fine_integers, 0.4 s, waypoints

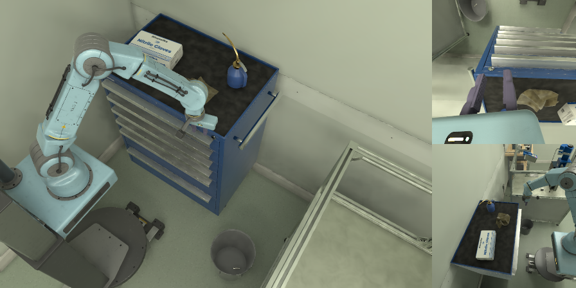R 443 -304 1049, 1 0 -100, -26 96 0, 31. Base. Camera -134 -741 2095, 46 27 -85, 55 -84 2
44270,-30384,104883,-4160,31079,-36,3119,0,0,0

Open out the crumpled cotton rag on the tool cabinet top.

55389,-19380,106162,-10674,29468,-14,3119,38,4,0
